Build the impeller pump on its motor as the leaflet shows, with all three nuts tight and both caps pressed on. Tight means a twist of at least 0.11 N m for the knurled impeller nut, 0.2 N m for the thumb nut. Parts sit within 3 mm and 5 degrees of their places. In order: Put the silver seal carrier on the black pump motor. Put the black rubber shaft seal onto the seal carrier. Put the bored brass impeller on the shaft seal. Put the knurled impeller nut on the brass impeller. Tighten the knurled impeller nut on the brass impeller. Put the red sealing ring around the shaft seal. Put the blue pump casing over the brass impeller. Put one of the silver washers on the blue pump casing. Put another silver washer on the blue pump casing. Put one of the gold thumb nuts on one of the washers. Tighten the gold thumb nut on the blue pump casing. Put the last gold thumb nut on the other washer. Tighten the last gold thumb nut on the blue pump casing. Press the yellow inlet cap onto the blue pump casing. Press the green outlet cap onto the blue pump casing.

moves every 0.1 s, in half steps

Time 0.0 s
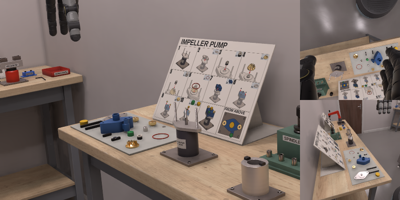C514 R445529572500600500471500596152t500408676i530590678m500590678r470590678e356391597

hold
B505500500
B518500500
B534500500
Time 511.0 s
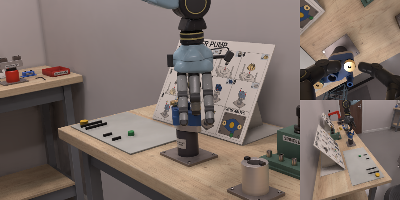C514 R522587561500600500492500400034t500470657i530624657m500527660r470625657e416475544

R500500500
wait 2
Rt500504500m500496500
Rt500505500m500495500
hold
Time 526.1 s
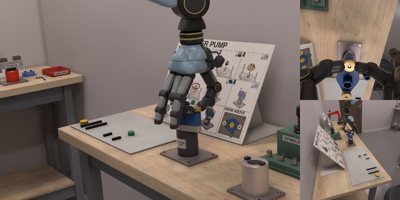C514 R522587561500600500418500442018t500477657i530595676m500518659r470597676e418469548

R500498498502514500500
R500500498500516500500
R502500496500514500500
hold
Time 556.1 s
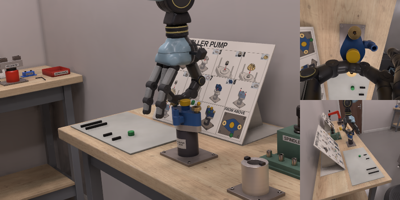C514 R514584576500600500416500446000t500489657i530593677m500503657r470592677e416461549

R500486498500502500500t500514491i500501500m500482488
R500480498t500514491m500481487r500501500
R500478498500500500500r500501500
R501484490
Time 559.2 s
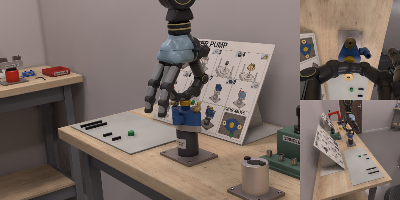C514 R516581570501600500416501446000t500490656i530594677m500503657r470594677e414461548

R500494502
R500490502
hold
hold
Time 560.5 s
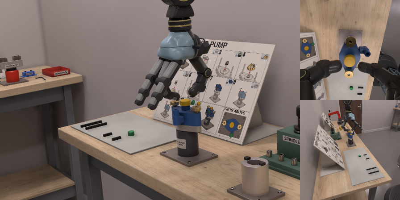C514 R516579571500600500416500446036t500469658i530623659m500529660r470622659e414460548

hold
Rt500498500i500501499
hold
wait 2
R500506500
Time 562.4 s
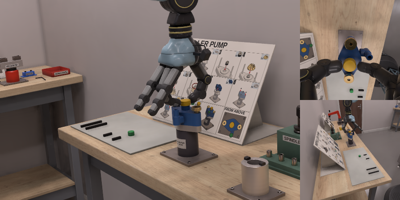C514 R516583571500600500416500446029t500472658i530623659m500525660r470625657e415462548

Rm500495500
Rt500503500m500495500
Rt500499499m500498499
Rt500502498i500499500m500495497r500498502
Rt500504497i500495504m500492495r500493506
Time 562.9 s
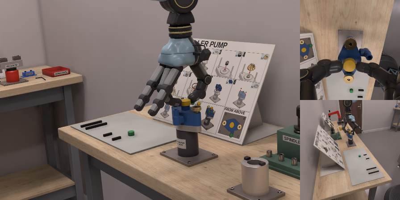C514 R516584571500600500416500446025t500473658i530620661m500522660r470624658e415462548

Ri500492506m500491495r500491508
Rt500506498i500493505m500490496r500491507
Ri500496503r500492506
Ri500499501r500494505
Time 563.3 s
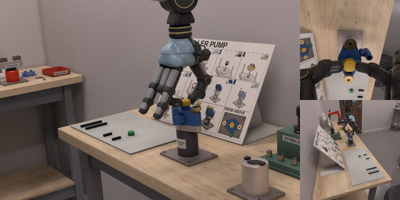C514 R516584571500600500416500446023t500475657i530608671m500521660r470610669e415463548

R500500500
Ri500501499r500499500
Rr500498501
R500498500r500495503
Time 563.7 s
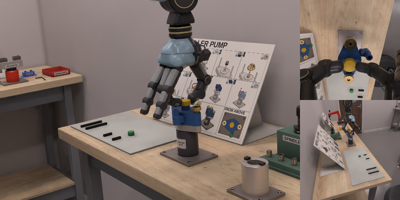C514 R516584571500600500416500446023t500475657i530608670m500521660r470607670e415463548

R500496500i500497502r500494504
Ri500495503
R500496500
R500494500i500498501r500500499
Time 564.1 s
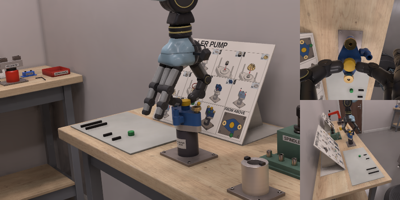C514 R516583571500600500416500446023t500475658i530604673m500521660r470602674e415462548

Ri500498501r500501499
Rt500506497i500498501m500489495r500500499
Ri500498501r500496502
hold
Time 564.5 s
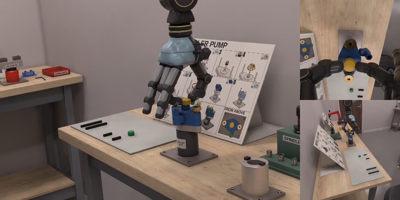C514 R516583571500600500416500446022t500475658i530602673m500520660r470600674e415462548

Rt500506498i500498501r500495502
R500498502
hold
Ri500498501r500498501
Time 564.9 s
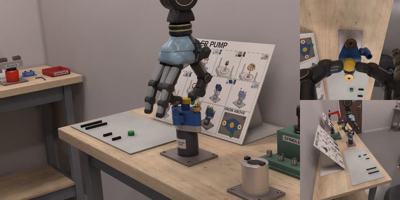C514 R516582571500600500416500446022t500474658i530600674m500520660r470596676e415462548

hold
hold
R500496500
R500490500
R500486500
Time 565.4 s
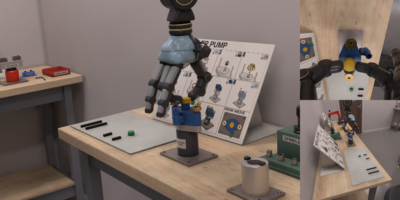C514 R516581571500600500416500446022t500474658i530599675m500520660r470594676e415461548

R498488500
R498492500
hold
hold
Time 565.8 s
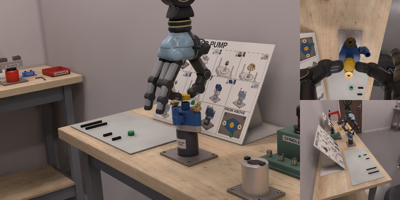C514 R516580571500600500416500446022t500474658i530599675m500520660r470594676e414460548

hold
R500500500504500496500
R498502500505500489500
R496504498505500489500
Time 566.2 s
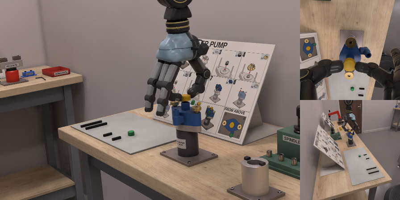C514 R516580571504600503416505446022t500474658i530599675m500520660r470594677e412460547

R498504500505500493500
R500504500504500496500
hold
hold
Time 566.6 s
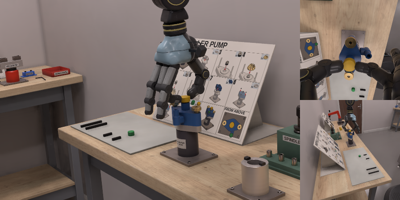C514 R516581571507600504416508446022t500474658i530599675m500520660r470594677e410461544

hold
R500502502
R500504502
R500506500
R500508500
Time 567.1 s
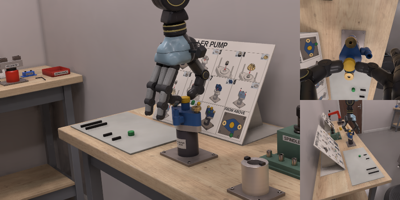C514 R516582571507600504416508446022t500474658i530599675m500520660r470594677e410461544

R500508500
R500506502
hold
hold
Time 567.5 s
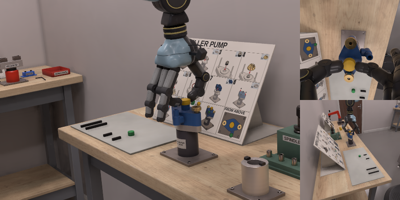C514 R516583571507600504416508446022t500474658i530599675m500520660r470594677e411462544

R500500500
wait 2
R500502500
R500504500
R500506500
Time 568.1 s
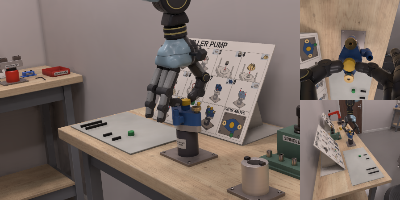C514 R516583571507600504416508446022t500474658i530599675m500520659r470594677e411462544

R500508500
R500508500
Rt500507497i500499500m500491497
hold
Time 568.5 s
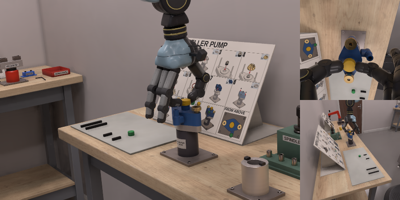C514 R516583571507600504416508446022t500475658i530598675m500520659r470594677e411462544

Ri500498500
Rt500508497i500498501m500489496r500501499
Rt500510496i500498501m500485494
Rt500511495m500484493
R498508500
R498510500i500499500
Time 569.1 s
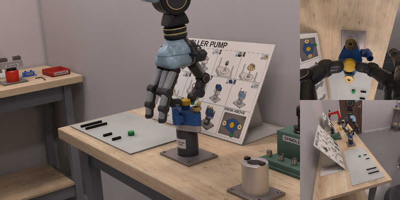C514 R516584571507600504416508446022t500475657i530596676m500520659r470595676e411462544

R498510500t500510496r500499501
R498510500
R498510500
hold
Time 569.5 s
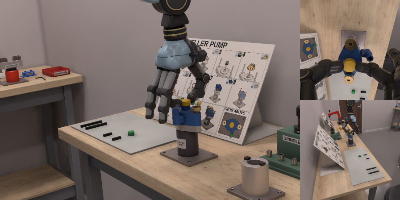C514 R516584571507600504416508446022t500475657i530595676m500520659r470594677e411462544

hold
hold
R498510500
R498512500
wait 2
R498506500
R498502500
R498500500
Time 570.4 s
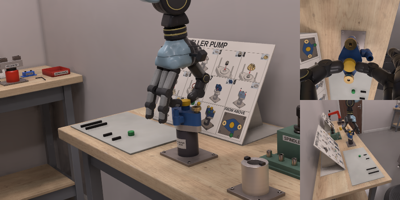C514 R516584571507600504416508446022t500475657i530595676m500520659r470594677e411462544

R498496500
R498496500
R500496500
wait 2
R500496500
R500494500
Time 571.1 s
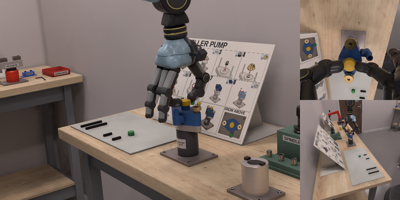C514 R516583571507600504416508446021t500475658i530595676m500520660r470594677e411462544

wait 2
Rt500511495m500482491
hold
Rt500508496m500486493
Rt500503499m500495498
Rt500499500m500500499
Rm500501500
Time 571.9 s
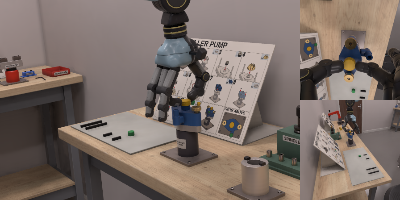C514 R516583570507600505416508446023t500475658i530595676m500521661r470594677e410462544

Rt500499499
Rt500498500m500501500
Rt500496500m500503499
Rt500495500i500510495m500507499r500510495
Rt500497500i500519489m500505499r500519490
Ri500520488r500523486
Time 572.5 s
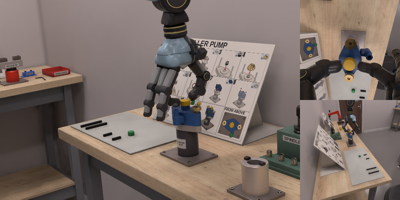C514 R516582570507600504416508446033t500471657i530604671m500527660r470604672e411462544

Ri500518488
Rr500510492
Ri500507494r500507494
Ri500504497r500505495
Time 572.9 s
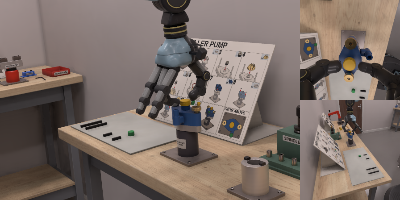C514 R516583570507600504416508446034t500470657i530622660m500528660r470621660e411462544

Rr500503497
R500496500m500499500r500502498
R500488502498500504500
R498478502495500509500
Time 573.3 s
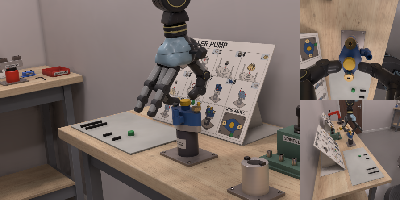C514 R516582570506600504416507446033t500470657i530624657m500527660r470624657e411461545

R495472509493496511500
R491470513495490509500
R486478517496482504500
R478486522498476502500
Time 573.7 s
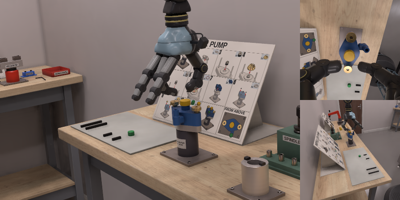C514 R514576573500600500420501440033t500470657i530624657m500527660r470624657e412457548

R473490529500470500500
R469490533500466500500
R467490533500464500500
R469492537500462502500
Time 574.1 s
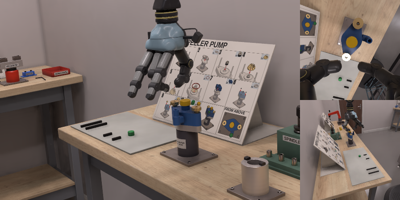C514 R508574579501600500436500423033t500470657i530624657m500527660r470624657e409454547

R472496539500462502500
R472500539500464500500
R472504541502464500500
R470506541502464502500
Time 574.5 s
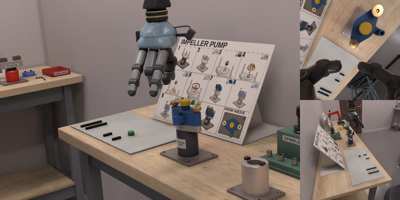C514 R502574587501600500460500408033t500470657i530624657m500527660r470624657e407453546

R470506541500464502500
R472506541500464500500
R470504541500464500500
R470506539500462500500
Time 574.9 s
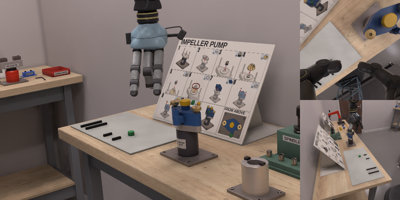C514 R496575596500600500486500401033t500470657i530624657m500527660r470624657e406452546

R472506539500462502500
R472506541502464502500
R472506541502464500500
R472510539500464500500
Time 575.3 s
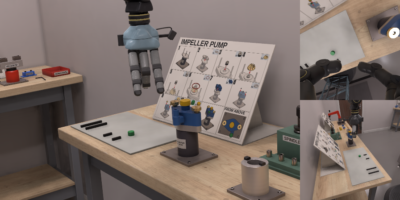C514 R490577604500600500513500401033t500470657i530624657m500527660r470624657e406453545

R470526541500466500500e510518497
R468546543500468500500
R468564541500468500500
R470570539500470500500
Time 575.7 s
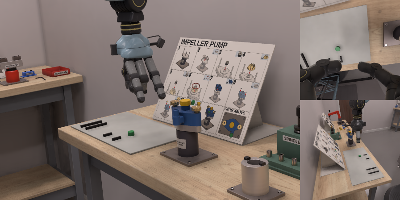C514 R483585613500600500537500407033t500470657i530624657m500527660r470624657e410457546

R470574539500470502500
R471576535500474500500
R478582526502484500500e528556503
R488584517
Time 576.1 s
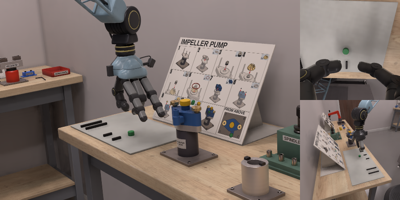C514 R477602620499600500553500415033t500470657i530624657m500527660r470624657e416467547

R493570509
R496546504
R498520502
R500506500
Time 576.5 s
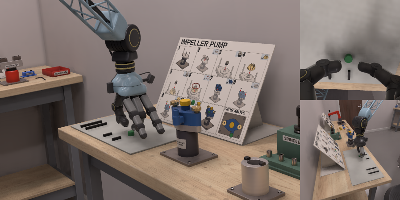C514 R476613621499600500553501416033t500470657i530624657m500527660r470624657e420474548

R500500500
hold
hold
R500508502
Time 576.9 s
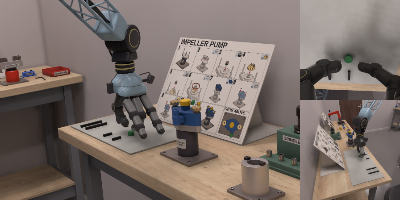C514 R476613621500600500553501415033t500470657i530624657m500527660r470624657e420474548

R498516504
R498520504e508518501
R500518502
R500514500
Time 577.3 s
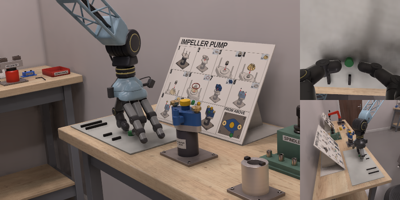C514 R476617622499600501553501415033t500470657i530624657m500527660r470624657e421477548

R498510500
hold
hold
hold
R502502504
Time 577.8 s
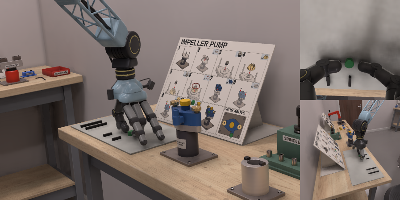C514 R476618622499600501553501415033t500470657i530624657m500527660r470624657e421478548

R504502504
R502504504
R502504502
hold
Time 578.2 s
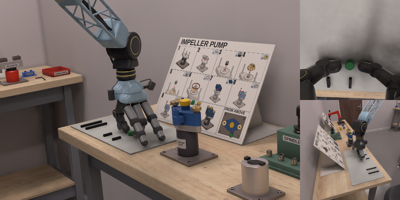C514 R477618623499600501553501415033t500470657i530624657m500527660r470624657e422479549

hold
R500500500
hold
Rt500502500m500498500
Rt500501500m500498499
R498500500t500505499i500497502m500492497r500496503
Rt500508497i500494505m500487494r500493506
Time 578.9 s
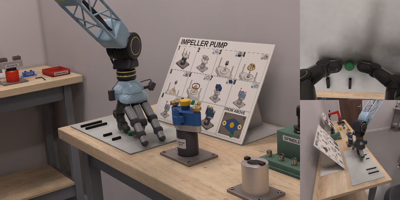C514 R477618623499600501553501415028t500472657i530623658m500524659r470623658e422479549

Rt500500501i500501499m500501501r500501499
Rt500499501m500505503r500504497
Rt500498502i500504497m500507504
Rm500503501
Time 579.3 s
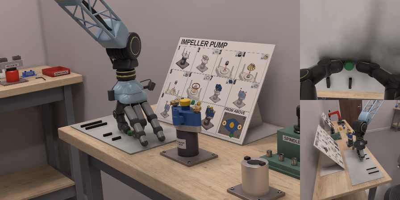C514 R477618623500600500553501415026t500474658i530624657m500523660r470625657e422479549

hold
hold
Rt500505500m500496500
Rt500506500m500495500
Rm500495500
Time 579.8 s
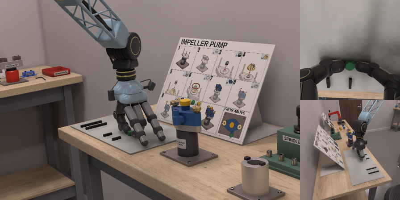C514 R477618623499600501553501415020t500478658i530625657m500521660r470625657e422479549

Rt500504500m500495500
Rt500498500m500499500
Rt500501498i500498502m500496498r500497502
Rt500503496i500494505m500492495r500493506
Rt500506496i500492507m500489494r500493506
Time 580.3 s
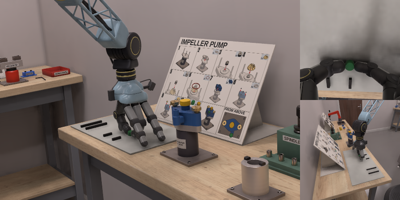C514 R477618623499600501553501415016t500478657i530623659m500518659r470622659e422479549

Ri500493506m500491495r500492506
R498500500t500506498i500492506m500490496r500492506
R498502500500500500500i500491507r500492506
Ri500492506r500492506
